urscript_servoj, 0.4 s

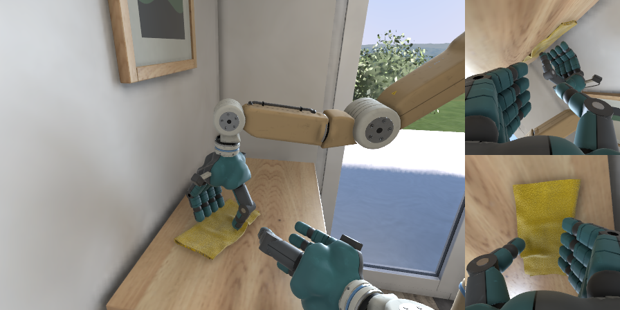R joints 50 -1 52 3 -95 39, 656 -121 1007, 7 -2 -100, 90 -42 7, 66, tips 0 -47 180, 43 45 183, 14 45 183, -14 45 183, -43 45 183. L joints -6 -4 101 69 -59 158, 498 21 1053, 57 -79 -21, 74 39 56, 49, tips 0 39 180, 43 -36 184, 14 -36 184, -14 -36 184, -43 -36 184. Torso joints 724. Camera 506 472 1423, 19 -91 -38, -98 -20 0
servoj([0.8673, -0.0105, 0.9040, 0.0561, -1.6576, 0.6809]) # right
rq_move(147) # right
set_thumb([0.000, -0.047, 0.180]) # right
set_index([0.043, 0.045, 0.183]) # right
set_middle([0.014, 0.045, 0.183]) # right
set_ring([-0.014, 0.045, 0.183]) # right
set_little([-0.043, 0.045, 0.183]) # right
servoj([-0.1108, -0.0682, 1.7639, 1.2075, -1.0270, 2.7623]) # left
rq_move(175) # left
set_thumb([0.000, 0.039, 0.180]) # left
set_index([0.043, -0.036, 0.184]) # left
set_middle([0.014, -0.036, 0.184]) # left
set_ring([-0.014, -0.036, 0.184]) # left
set_little([-0.043, -0.036, 0.184]) # left
set_torso([0.724])

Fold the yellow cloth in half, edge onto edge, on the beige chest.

servoj([0.8694, -0.0095, 0.9074, 0.0586, -1.6687, 0.6811]) # right
rq_move(142) # right
set_thumb([0.000, -0.049, 0.180]) # right
set_index([0.043, 0.046, 0.183]) # right
set_middle([0.014, 0.046, 0.183]) # right
set_ring([-0.014, 0.046, 0.183]) # right
set_little([-0.043, 0.046, 0.183]) # right
rq_move(174) # left
set_thumb([0.000, 0.040, 0.180]) # left
